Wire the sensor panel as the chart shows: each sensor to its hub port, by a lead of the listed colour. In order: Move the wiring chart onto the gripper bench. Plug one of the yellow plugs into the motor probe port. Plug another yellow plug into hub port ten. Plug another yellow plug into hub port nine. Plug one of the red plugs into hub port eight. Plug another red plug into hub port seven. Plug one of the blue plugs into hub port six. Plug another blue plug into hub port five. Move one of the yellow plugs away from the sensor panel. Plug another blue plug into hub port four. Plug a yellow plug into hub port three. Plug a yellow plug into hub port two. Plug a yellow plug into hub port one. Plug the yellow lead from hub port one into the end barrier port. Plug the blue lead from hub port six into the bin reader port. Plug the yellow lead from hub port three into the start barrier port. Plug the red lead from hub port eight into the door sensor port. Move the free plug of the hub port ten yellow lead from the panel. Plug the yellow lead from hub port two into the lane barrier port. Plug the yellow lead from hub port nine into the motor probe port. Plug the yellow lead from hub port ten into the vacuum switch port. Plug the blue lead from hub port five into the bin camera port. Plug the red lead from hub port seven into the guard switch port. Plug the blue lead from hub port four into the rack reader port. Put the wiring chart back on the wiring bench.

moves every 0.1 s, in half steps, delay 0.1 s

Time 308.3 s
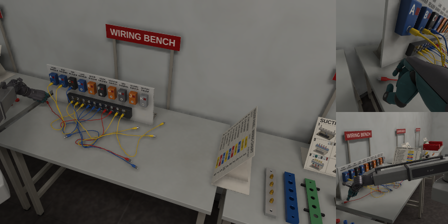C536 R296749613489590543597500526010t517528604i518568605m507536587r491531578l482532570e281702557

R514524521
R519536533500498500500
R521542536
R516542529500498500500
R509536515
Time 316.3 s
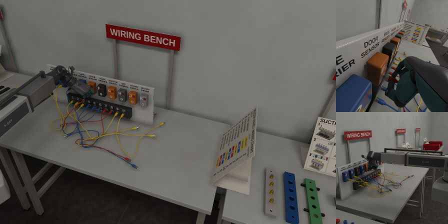C536 R384720591513591539595500468000t518536603i519560604m507532570r492529564l483531556e345677552

Rt500506497i502491496
Rt501507496i502491495
Rt501508495i502490494
R502500504t501509494i502489493
R502498506
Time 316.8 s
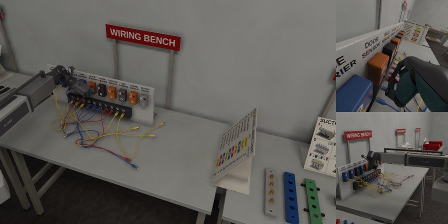C536 R384720591513591539595500468000t518536604i521559604m507532570r492529564l483531556e345676553

Ri499490494
hold
R500502504
Rt501506496i501494497
Rt502507495i502493496
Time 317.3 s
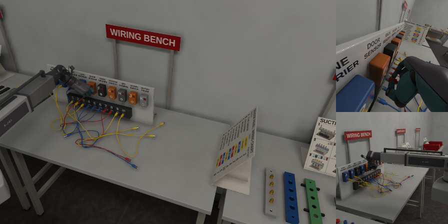C536 R384720591513591539595500468000t517536604i519558603m507532570r492529564l483531556e345676553

Rt502508495i502491496
Rt502509494i502490495
R502500496
R501500492
R499500488t501508495i501492496
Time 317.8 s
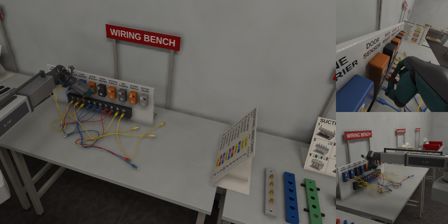C536 R384720591513591539595500468000t518536604i520558604m507532570r492529564l483531556e345676553

R499498486t501509494i501491495
R499498488t500506496i500494497
R501500492t500503497i499496498
R502500496i500496498
hold
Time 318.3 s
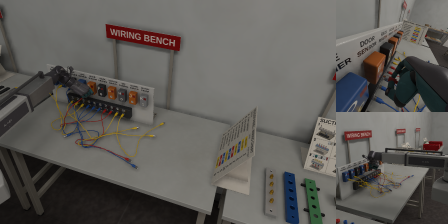C536 R383720588513591539595500468000t518536604i519559604m507532570r492529564l483531556e344676550

hold
R506502504
R510506505
R511506507
R509504507
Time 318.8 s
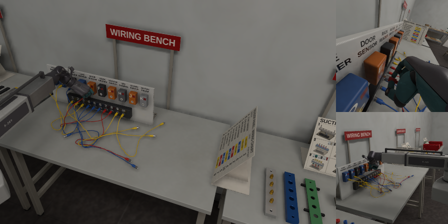C536 R384720589513591539595500468000t518536604i519559604m507532570r492529564l483531556e345677551

R507500508
R504500506
R502500506
R502500506t501504497i501493496
R504500506t501505497i501492496
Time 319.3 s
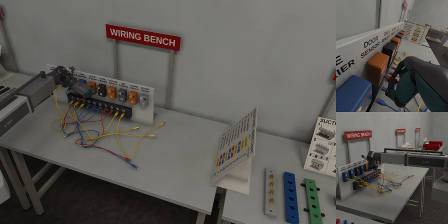C536 R385721591513591539595500468000t518536603i519559604m507532570r492529564l483531556e345677553

Rt501506496i502492495
Rt501507496i502491495
Rt501508495i502490494
Rt502509495
hold
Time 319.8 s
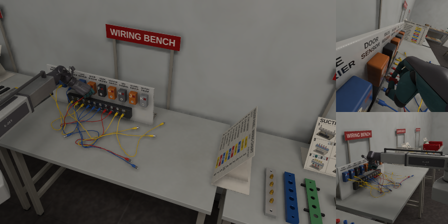C536 R385720591513591539595500468000t517536604i519558603m507532570r492529564l483531556e346677553

R502502506
R503502508
R505502508
R505502508
hold
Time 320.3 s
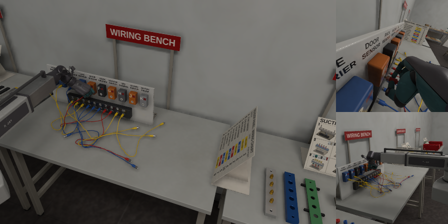C536 R385720591513591539595500468000t518536604i519558603m507532570r492529564l483531556e346677553

hold
hold
R502504504
R500504500
R500502496
R499500492
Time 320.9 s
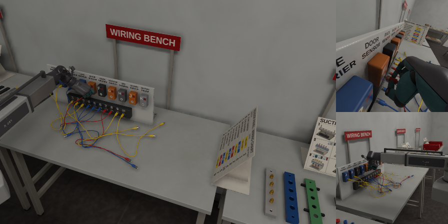C536 R385720591513591539595500468000t518536604i519558603m507532570r492529564l483531556e345677553

R499498490t501508495i502492497
R499498490t500504497i501495499
Rt500503497i500496499
hold
Ri500495497
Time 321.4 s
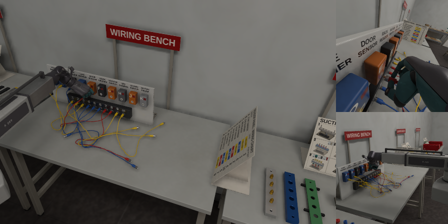C536 R384720589513591539595500468000t519536604i519559605m507532570r492529564l483531556e345677551

Ri501495497
hold
hold
R502500498
hold
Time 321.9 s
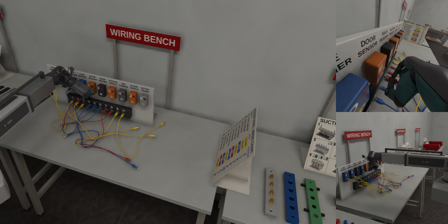C536 R384720589513591539595500468000t519536604i519559604m507532570r492529564l483531556e345677551

hold
hold
R500490502
R498482506
R499486508
R503496508
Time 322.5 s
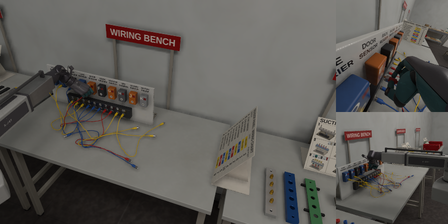C536 R384718590513591539595500468000t519536604i519559604m507532570r492529564l483531557e344675551

R505500508
R506502506
R506504504
R506504504
hold
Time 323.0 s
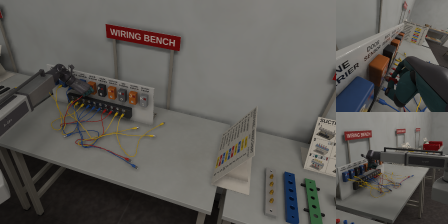C536 R384718591513591539595500468000t518536604i519559604m507532570r492529564l483531557e345675553

R504502502t500504497i501494496
Rt500505497i502492496
Rt500506496i502492495
Rt501508495i502490494
R502500500t501509495
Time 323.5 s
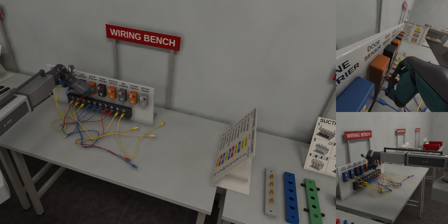C536 R384718591513591539595500468000t518536604i520558604m507532570r492529564l483531556e345675553

R500500498
R499500492t501508495i502492496
R497500488t500504497i501495498
R497502488t500503497i500497499
R497502490
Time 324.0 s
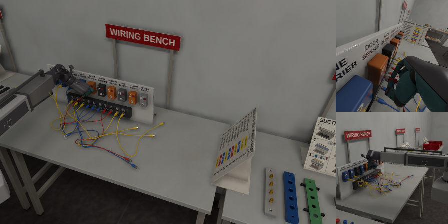C536 R384719590513591539595500468000t518536604i520558603m507532570r492529564l483531556e344675552

Ri500496498
hold
hold
R510504501
R516508503
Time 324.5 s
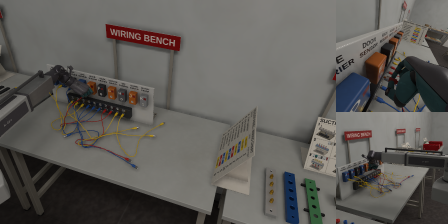C536 R383719589513591539595500468000t518536604i519558604m507532570r492529564l483531556e344675551

R514506505
R509500507
R507500508
R504500506
R504504504
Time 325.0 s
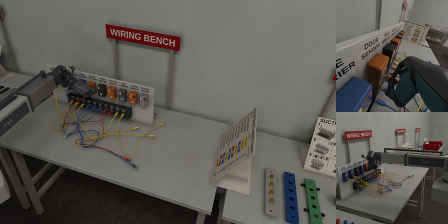C536 R385720591513591539595500468000t518536604i519558604m507532570r492529564l483531556e346676553

R502506504
Rt500504497i501495497
Rt500505497i501494497
R504502502t501506496i502493496
Rt501507495i502492496
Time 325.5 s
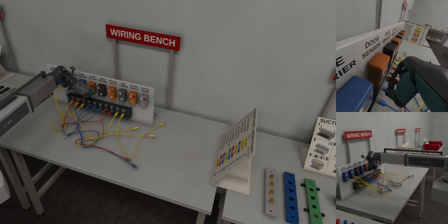C536 R385721591513591539595500468000t518536604i519558603m507532570r492529564l483531556e346677553

Rt501509494i502490495
R502502500t501510494i501489494
R500502498
R500500494t501509495i501490495
R499498492t501506496i501493496
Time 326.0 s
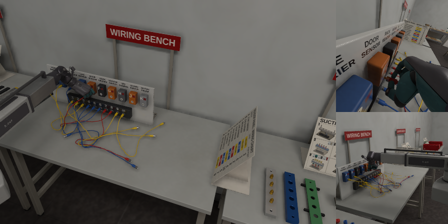C536 R385721591513591539595500468000t518536605i519558604m507532570r492529564l483531557e346677553

R499498490t500505497i500495497
R499500492i500494497
hold
hold
hold
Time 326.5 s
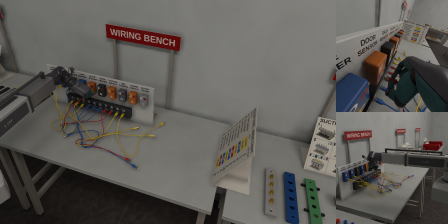C536 R384721589513591539595500468000t518536605i519558604m507532570r492529564l483531556e345677551

hold
R499498490i501495497m500500501l501500501
R496498478t501504497m500501502r500501500l501500502
R491498465i501496498m500501503r500501501l501500503
R488500455500498502500t500504498m500501504r500501502l501500504
R486500443501494508500t500503498m500500504r499500502l501500504
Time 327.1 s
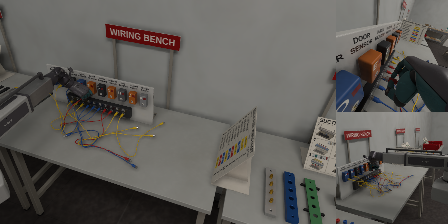C536 R383721585513591539595500468000t518536605i519558604m507533572r492529565l483531558e344677547

R485498435501488512500m500500504r499500502
R480502427501478518500t500504497m500500502
R474506424500468520500t500505497i500495497r500500499
R466506424497462518500m500500498r500500497l501500500
R457504433495460514500m500500497l501500499
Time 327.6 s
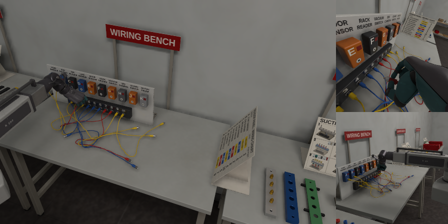C536 R377721567496591540598512484000t518536605i519558604m507533576r492530568l483531561e344675524

R444508448493460511500t500506496i501494496m500500496r500500496l501500498
R435510465489462509500t501506496i501494497m500500497r500500496l500500498
R430514483484468505500m500500497
R430516499484474501500
R425518510488482499500
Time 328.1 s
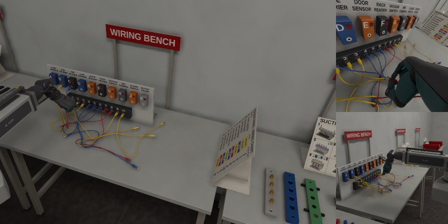C536 R360724554476593528597520516000t518536605i519558604m507533572r492529565l482531558e339674509

R421520514492490499500
R419524512496498496500
R419526510502504496500t500505497i501495497m500500501l501500501
R419526510506508494500t500503498i501497498m500500503r499500501l501500502
R419528514509508491500m500500505r499500502l501500504
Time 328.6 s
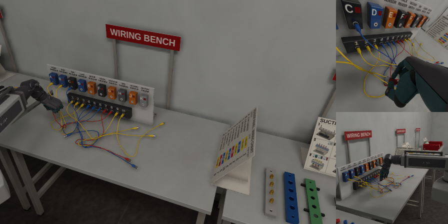C536 R338730557478595521596518522000t518536605i519557604m507533571r492529564l482531558e322678512

R421534518513508491500m500500505r499500503l501500504
R425540518515508491500m500500504r500500503l501501504
R429544520517506491500
R435546519517502493500
R441548517516500495500
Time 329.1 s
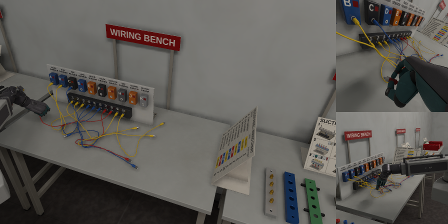C536 R317739561489594534599506516000t518536605i519558604m507533577r492529569l483531562e300690512

R449552514514500495500
R467552511510500497500
R485548509
R497542508502500500500t500504497i500496498
R503536508500500500500r500500499
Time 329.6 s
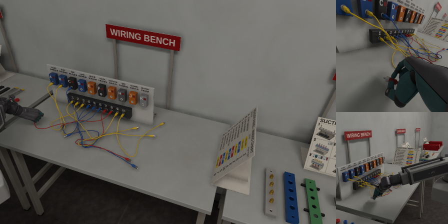C536 R306753565493590543599500516000t518536605i519558604m507533577r492529570l483531562e289703512

R504528506m500500499r500500498l501500500
R502522506t500503498i501497499m500501500
R502516504r499500499l501500501
R502512504i501496498m500500501r499500500
hold
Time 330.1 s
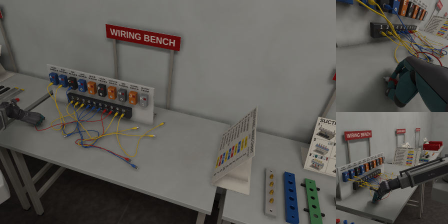C536 R306760567493590544599500516000t518536605i519558604m507534577r492529569l483531562e288710514

hold
hold
hold
hold
Ri500497498m500500501
R502502502t500501499i500499499l500500501
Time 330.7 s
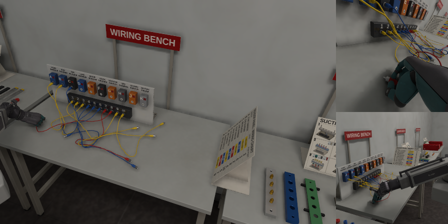C536 R306761567493590543599500516000t518536605i519557604m507533577r492530570l483531562e288710514

Rt500499500i501500500m500500499r500500499l500500499
Ri500501500m500500499r501500500l501500500
Ri500501501r501500500l501500500
Rt500499500i499502501r499500500
Rt500497500i500503501r499500500
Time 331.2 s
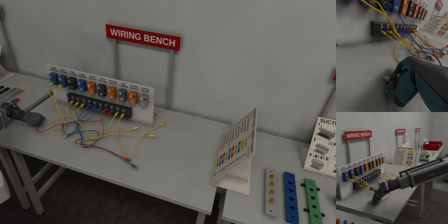C536 R306761567493590543599500516000t518535605i519558604m507533577r493530570l483531562e288710515

Rt500494500i499507501m500500502r499500501l500500502
Rt500496500m499502505r500501503l500500504
R504500502t500498499i499503500m499502507r500500504l500500505
Rm499502506r500500504
R504502498i500501500m500501503r500501503l500501503
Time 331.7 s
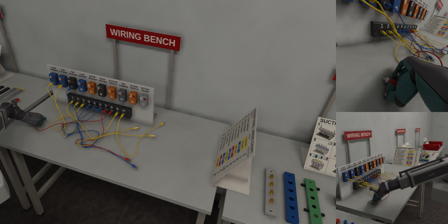C536 R306761567493590543599500516005t518530604i518565605m506535583r492530574l482531566e288711515

R504506496i500501500m500501503r500501503l500501502
R504508496m500501502l500501502
R504508496m500501502l500501503
R504508496
Rt499499500i499500501
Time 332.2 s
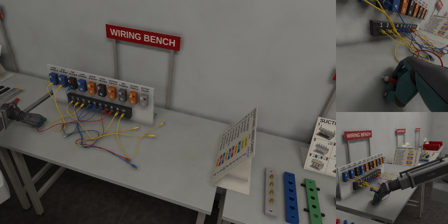C536 R306762566493590544599500516006t518530604i519565604m506536586r492531578l482532569e289712514

Rt499500500
Rt499504501i500497501
Ri500496500
Rt499504500
Rt498503500i500496500
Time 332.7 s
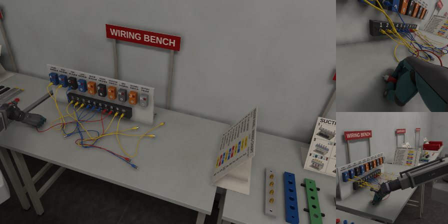C536 R306762566493590544599500516001t519532604i519562604m506536587r492531578l482532570e289712514

Rt499503500i501496500
Rt499498500i500500501
R502504502t499502499i500497499m500500499r500500499l501500499
R504502502t499505498i501495497m500498496r500499496l501499496
R504496502l502499496
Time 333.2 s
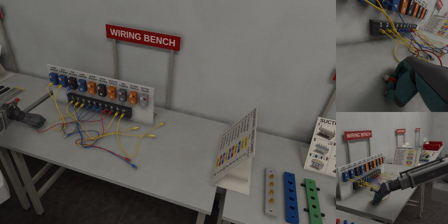C536 R306763566493590543599500516000t518533603i519559604m506536586r492531578l482532570e289712514

R502490502m500498496r500499496l502499496
R502480500t500503499i501496498m500498496r500499496l502500496
R502470500t500502499i500497499m500498496r500499496l501500496
R504458500m500499496r500499496l500500498
R504450500
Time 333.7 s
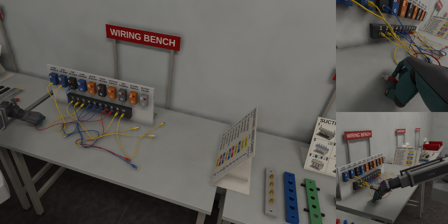C536 R306757566493590543599500516000t518535604i519559604m506533580r492529572l484531563e289708514

R504450500m500501498r500500498
R502456500
R502470500
hold
hold
